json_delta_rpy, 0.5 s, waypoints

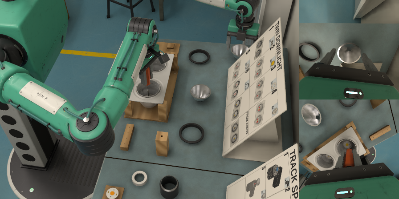R 492 -58 950, 1 0 -100, -39 -92 -1, 25. L 807 251 852, 0 0 -100, 98 -17 0, 87. Base. Camera 738 -957 1868, -18 65 -74, 98 19 -6

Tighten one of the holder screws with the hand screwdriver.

{"right": {"position": {"x": 0.1, "y": 0.0, "z": 0.6}, "rotation": {"roll": 0.1, "pitch": 0.1, "yaw": 50.3}, "grip": 0.00}, "left": {"position": {"x": 0.0, "y": -0.2, "z": -0.2}}, "base": {"forward": 0.0, "left": 0.1, "turn_left": 0.0}}
